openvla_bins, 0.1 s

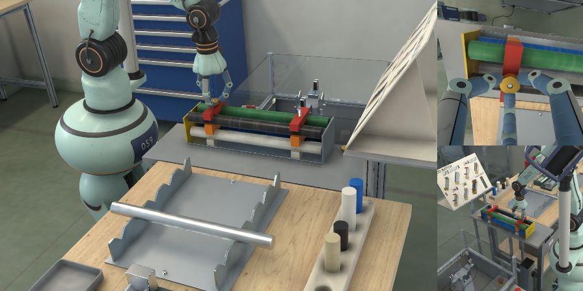R -14 -133 1532, 10 86 50, 67 32 -68, 24, tips 0 -20 147, 17 10 146, -18 9 146. Base. Camera 1687, -11 -86 -50

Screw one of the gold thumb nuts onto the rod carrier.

128 128 128 133 165 149 17 128 128 128 128 128 128 128 128 128 128 128 128
